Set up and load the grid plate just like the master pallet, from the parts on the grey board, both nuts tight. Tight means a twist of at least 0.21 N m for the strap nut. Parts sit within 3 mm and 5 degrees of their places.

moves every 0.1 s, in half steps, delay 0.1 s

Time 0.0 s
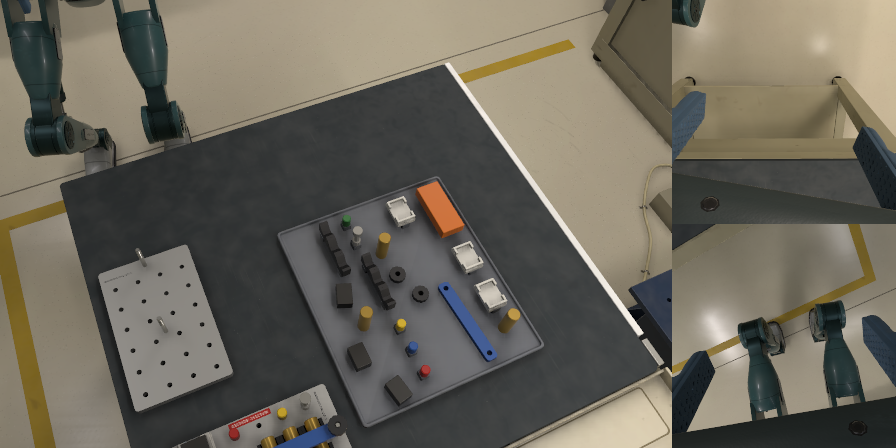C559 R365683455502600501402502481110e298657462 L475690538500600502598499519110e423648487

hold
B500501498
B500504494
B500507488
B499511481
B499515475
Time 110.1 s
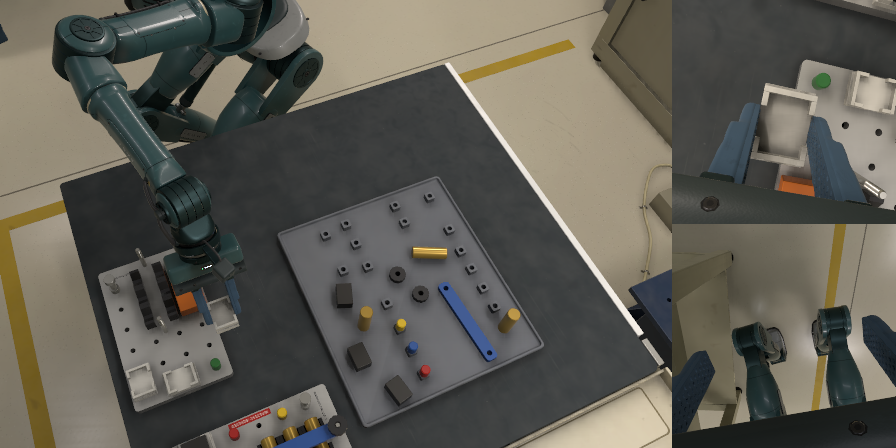C559 R349705475502600499437502577110e323680538 L463735347519588457409500460036e410675431

L470556493
L491552496
L501540497
L502526499
L500512500
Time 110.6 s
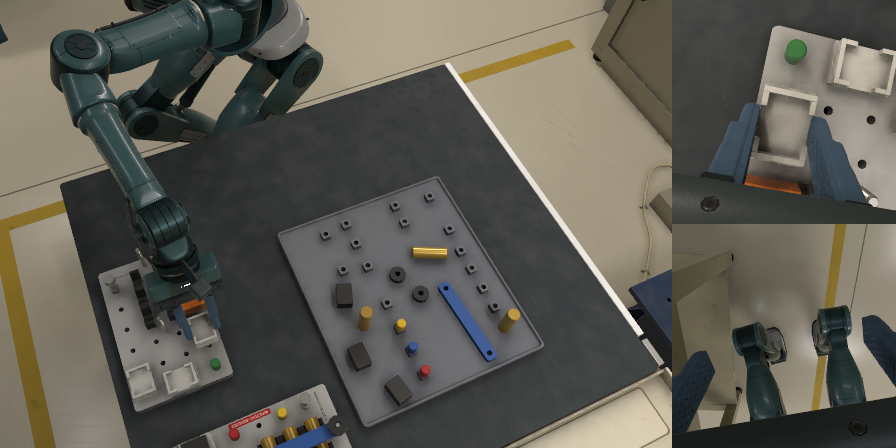C559 R349705475502600499437502577110e323680538 L456747345518589457409500459036e407683430

hold
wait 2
L501500502
hold
L501502502
L501504502
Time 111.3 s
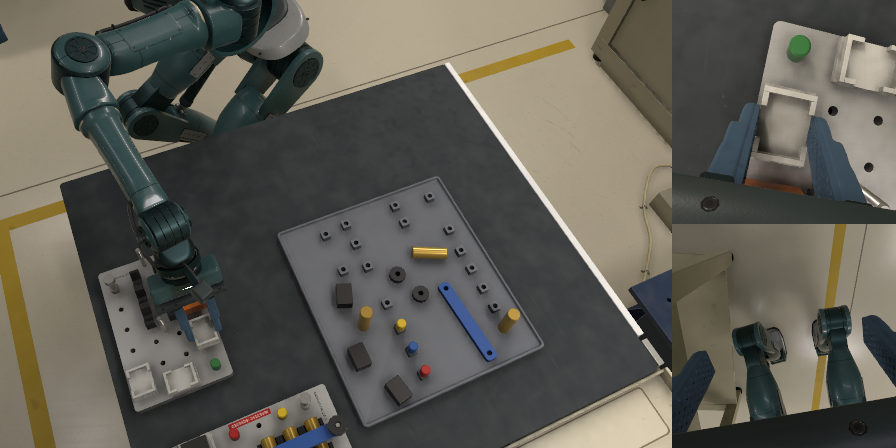C559 R349705475502600499437502577110e323680538 L456749346518588457409499460036e407684430

L501506502
L501506502
L501506502
L501508502
L501506502
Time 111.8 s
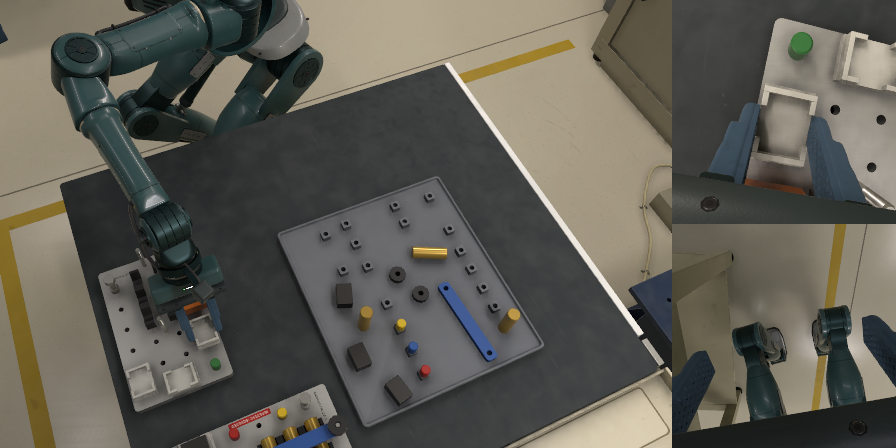C559 R349705475502600499437502577110e323680538 L456750346518588457409499460036e407684430

L501504502
L501506502
L501506502
L501506502
hold
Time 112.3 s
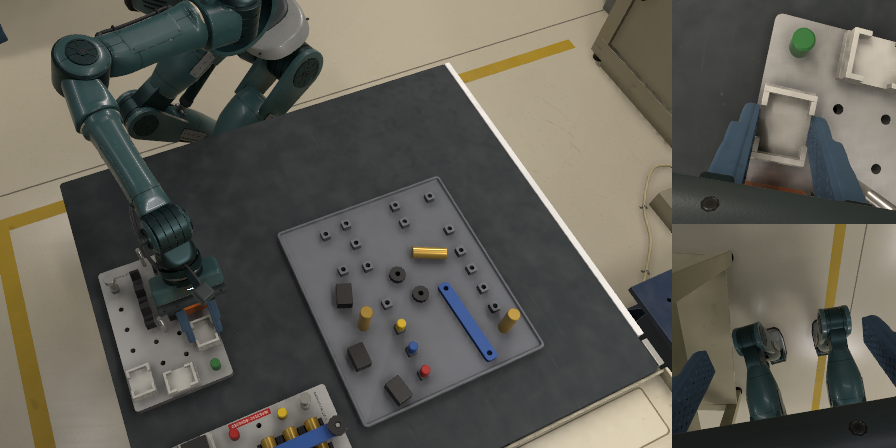C559 R349705475502600499437502577110e323680538 L456752346518588457409499460036e407685430

hold
hold
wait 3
L501500502502500499514
L501500502502500499507
L500500500500500500500
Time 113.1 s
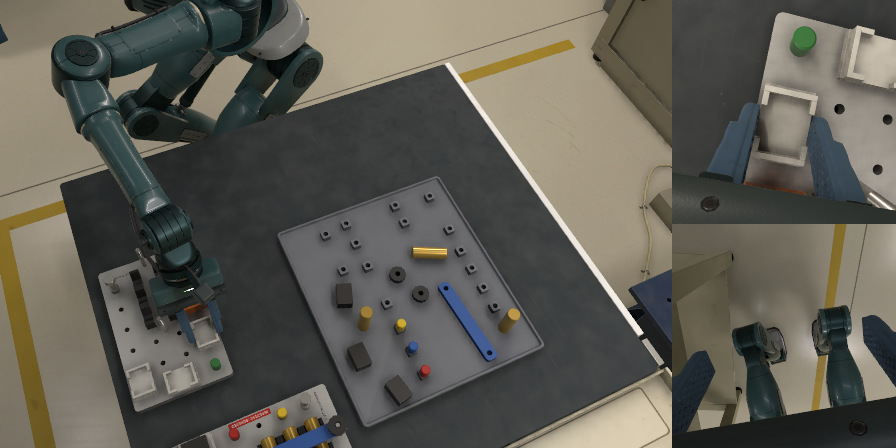C559 R349705475502600499437502577110e323680538 L456752346519588457409500460041e407685430

L500500500
hold
hold
L500490500e501488502
L500480500
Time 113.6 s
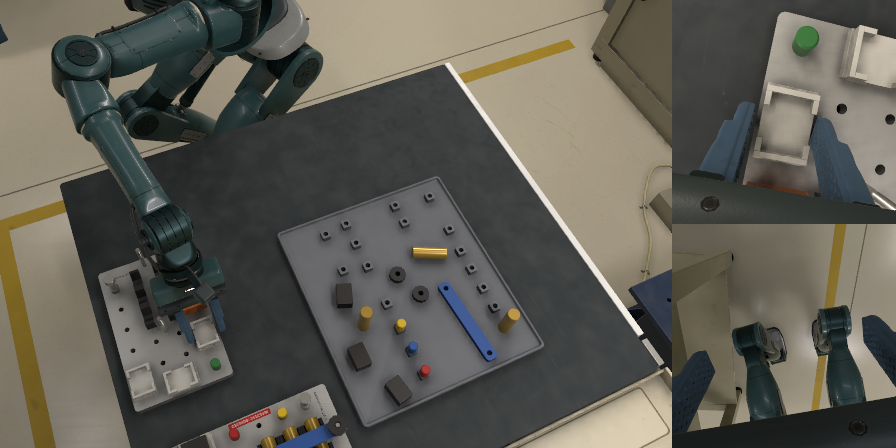C559 R349705475502600499437502577110e323680538 L457752346519588457409500460043e407685430

L500466500
L499454498
L503436498
L512430500
L533442500503500501500
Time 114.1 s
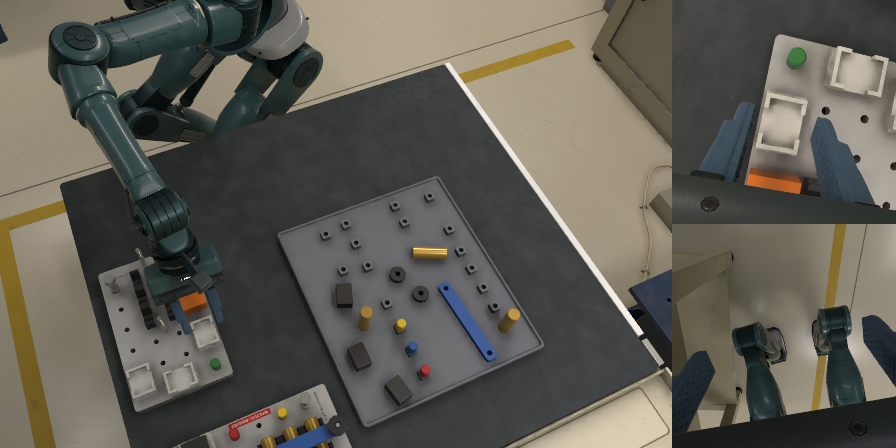C559 R349705475502600499437502577110e323680538 L457739346519588457409500460043e407680431

L559462501506500501500
L574482501506500501500
L577492502504500502500
L577498502505500504500
L578500501505500504500
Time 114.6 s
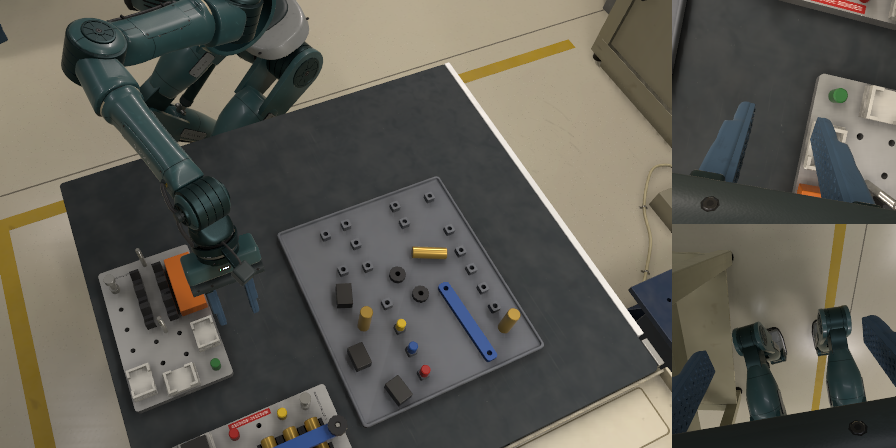C559 R349705475502600499437502577110e323680538 L474732347517590461409500460043e416673426

L579500502506500501500
L580498504506500501500
L580498507506500501500
L580500507504500502500
L579500505504500502500
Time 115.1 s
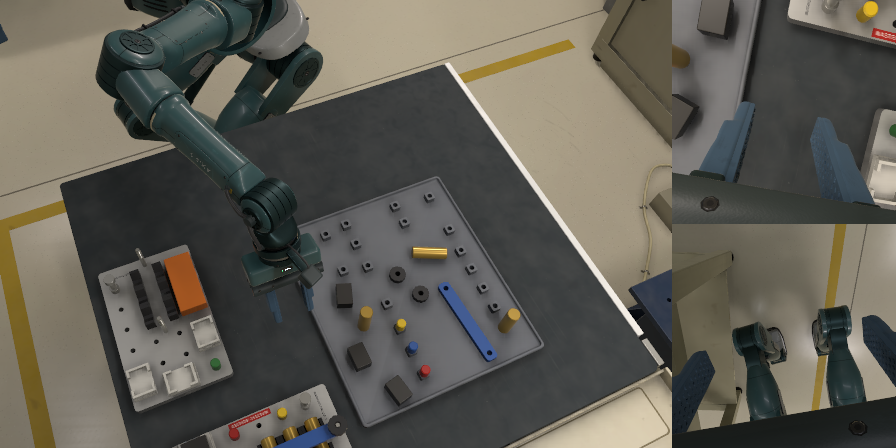C559 R349705475502600499437502577110e323680538 L496732348515593466408500460043e432670418

L578498503506500501500
L577498502506500501500
L577498502506500501500
L578498501504498502500
L577496502504500502500
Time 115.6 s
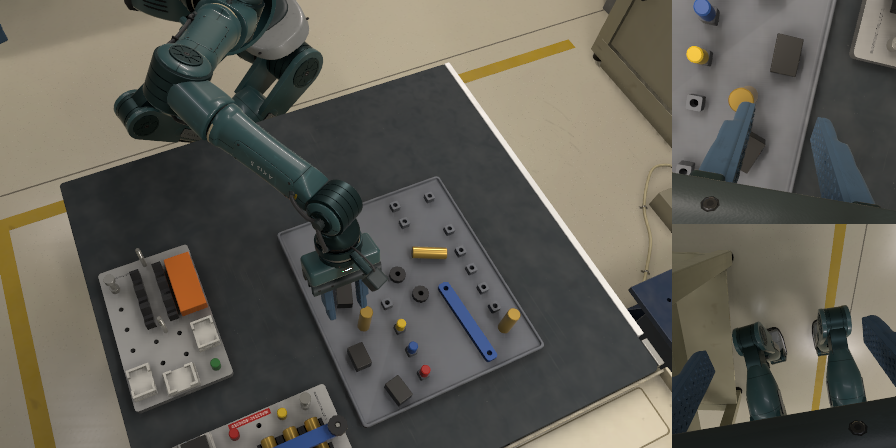C559 R349705475502600499437502577110e323680538 L517731349513595470408500460043e450670412

L577498502506500501500
L577502502506500501500
L569520501
L553538502501500502500
L531548500
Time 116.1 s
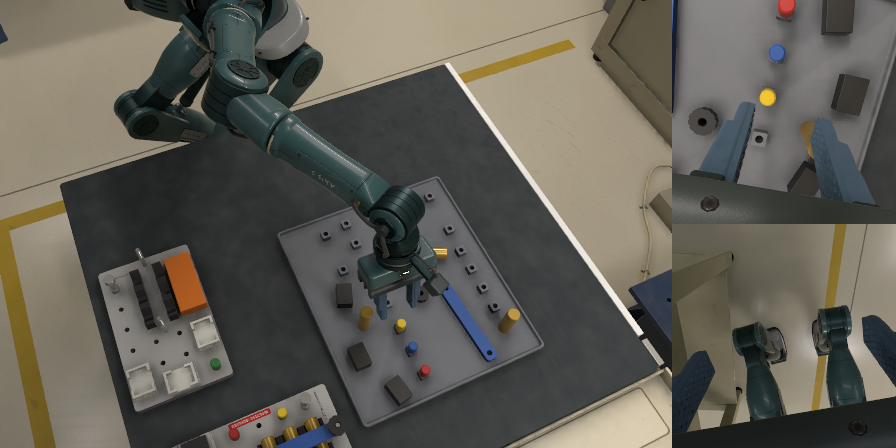C559 R349705475502600499437502577110e323680538 L537734350511596475409500460043e470675410

L511548498
L499538498
L500526500
L500512500
hold
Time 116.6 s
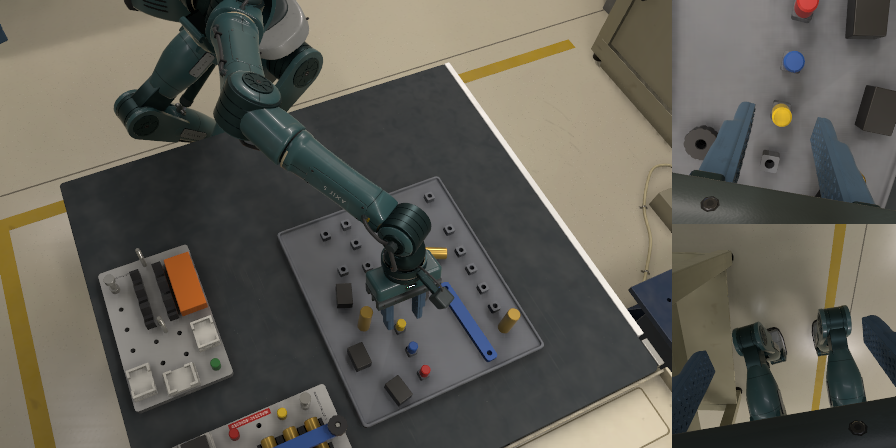C559 R349705475502600499437502577110e323680538 L540744350511596475409499460043e474680409

hold
L500500500
L500500500502500499485
L500504500
L502506499500500500500
L502512499
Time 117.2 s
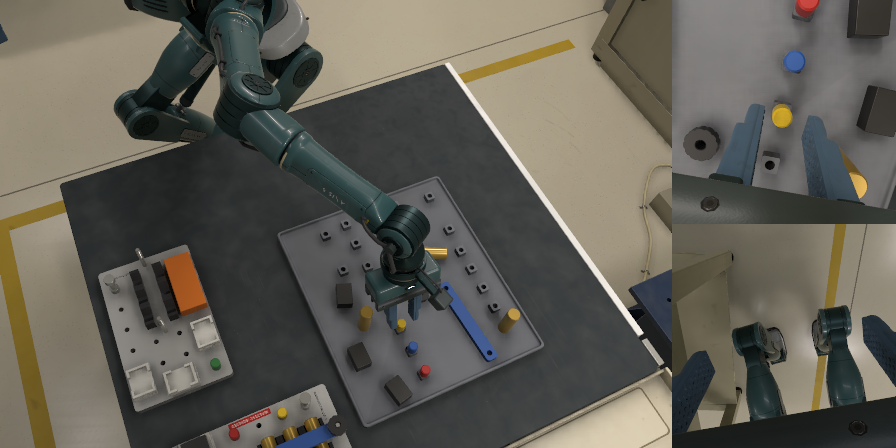C559 R349705475502600499437502577110e323680538 L540745350511596475409500460028e474680409

L502516499
L502518499
L502518499
L500516500
L500514500
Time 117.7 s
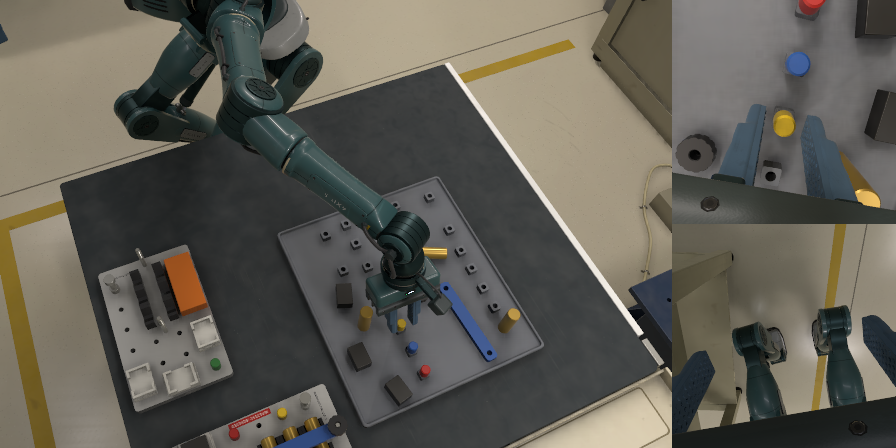C559 R349705475502600499437502577110e323680538 L540749350511596475409500460028e475682408

L500512500
L500508500
L500504500
hold
hold
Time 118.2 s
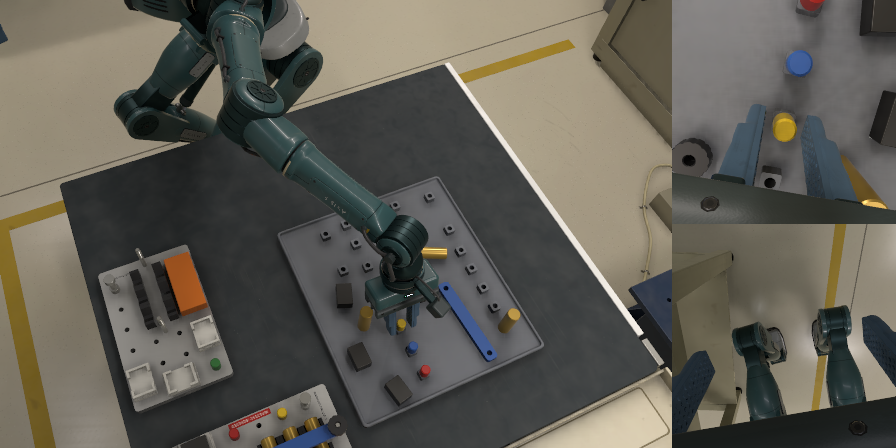C559 R349705475502600499437502577110e323680538 L540751350511596475409500460028e475683408

hold
L500500500500500500472
hold
hold
hold
hold
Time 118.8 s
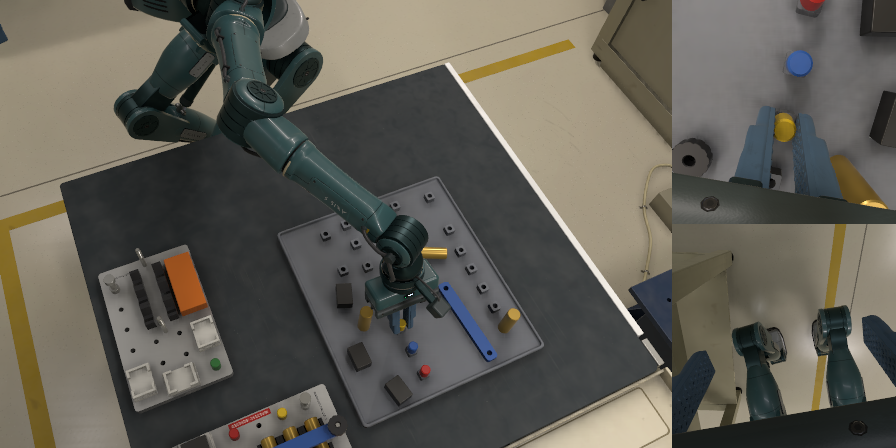C559 R349705475502600499437502577110e323680538 L540751350511596475409500460015e475683408

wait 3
L500490500
L501478502
L501464502
L501452502
L498436501
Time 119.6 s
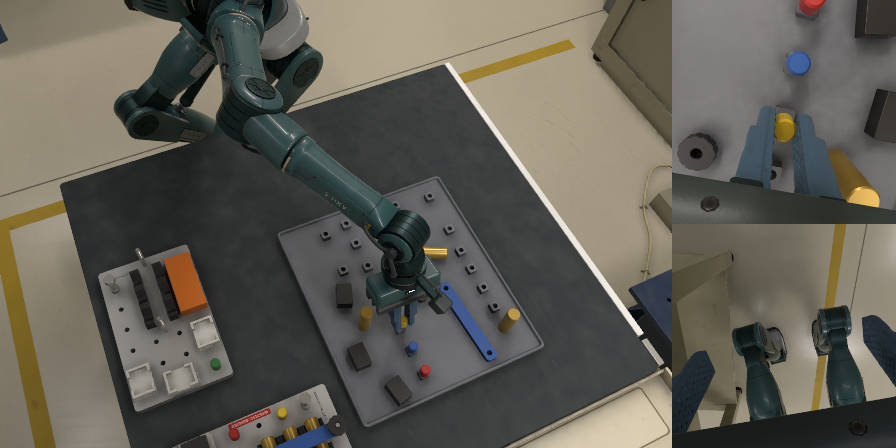C559 R349705475502600499437502577110e323680538 L540747350511596475409500460014e475681409

L496426500
L479432501
L461448501
L438470503
L425490504
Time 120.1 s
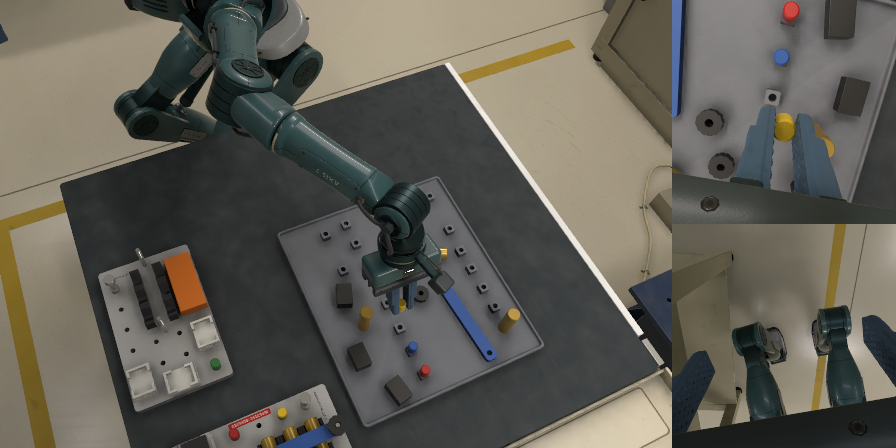C559 R349705475502600499437502577110e323680538 L536730350511596475409500460014e470674410

L419500506
L417504507
L417502507
L417500507
L415500508
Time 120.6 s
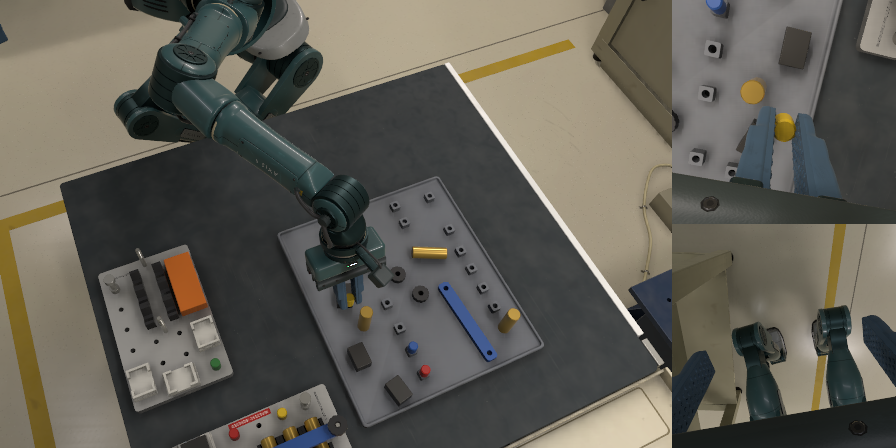C559 R349705475502600499437502577110e323680538 L514729351511596474409500460014e450670412

L417498507
L419498506
L419500506
L418502504
L418502504
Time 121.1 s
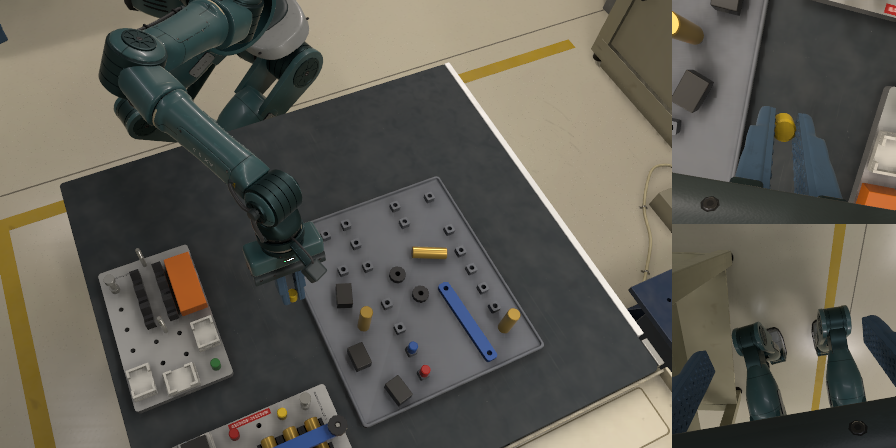C559 R349705475502600499437502577110e323680538 L491728353511596475409500460014e431669418

L421500505e453498530
L423500506
L421500505
L419502506
L419500506
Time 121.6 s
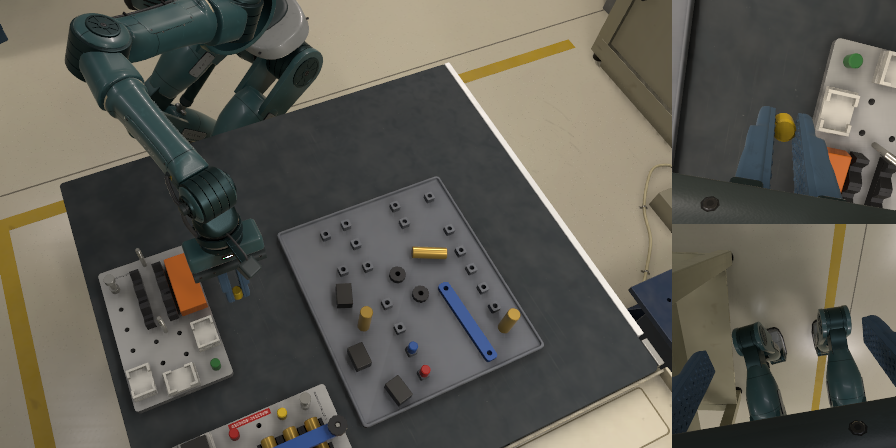C559 R349705475502600499437502577110e323680538 L469729354511596475409500460014e417670426

L419498506
L417498507501500502500
L417500507
L416500505
L416500505
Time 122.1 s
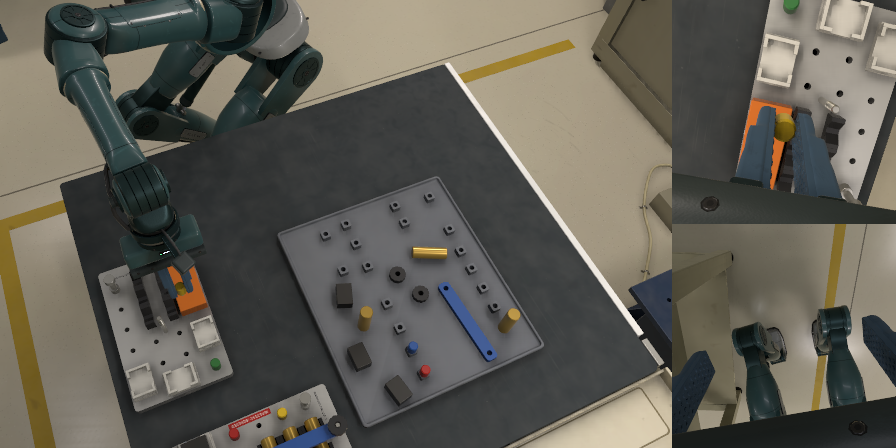C559 R349705475502600499437502577110e323680538 L447728355511596475409500459014e407673435

L417502507
L419504506
L425512504
L432524505
L456548502
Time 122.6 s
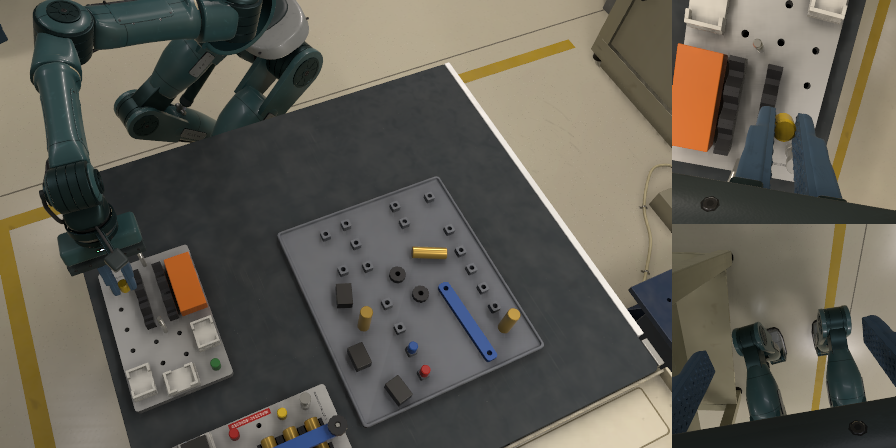C559 R349705475502600499437502577110e323680538 L425730356511596475409500459014e400678442

L482568502
L496570500
L498556501
L500540500
L503524501
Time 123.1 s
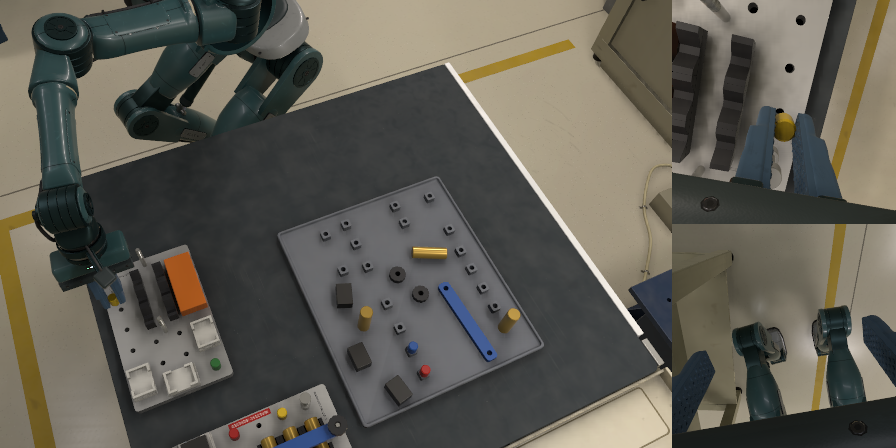C559 R349705475502600499437502577110e323680538 L418745357510596475409500459014e397686442

L502512499
hold
L498500501
hold
hold
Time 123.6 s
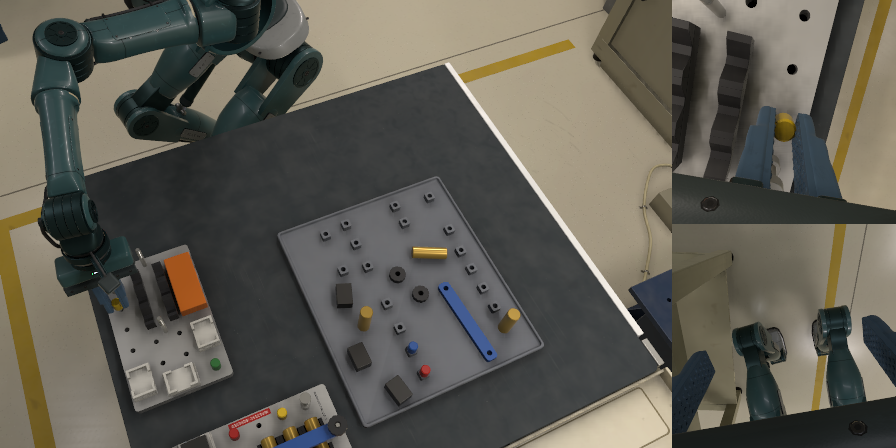C559 R349705475502600499437502577110e323680538 L419749357511596475409500459014e397688442

L500500500
L500502500
L502506499
L503508501
L501508502
L498506501
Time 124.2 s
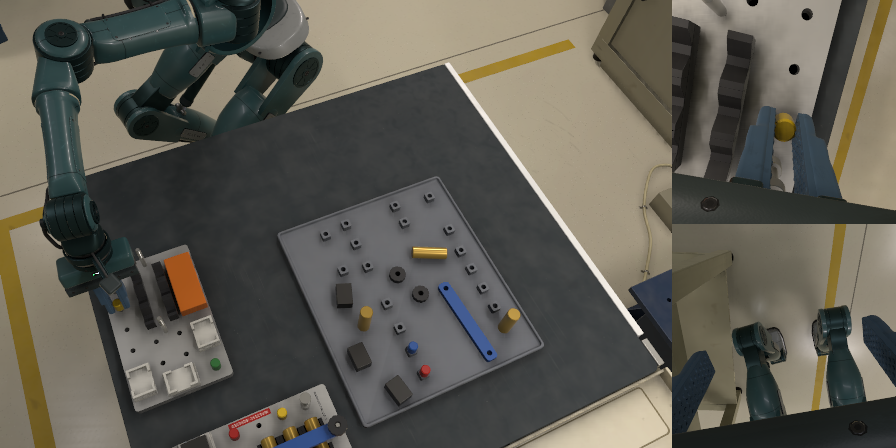C559 R349705475502600499437502577110e323680538 L419750357510596475409499459014e397688442

L498508501
L500510500
L501508502
L501506502
hold
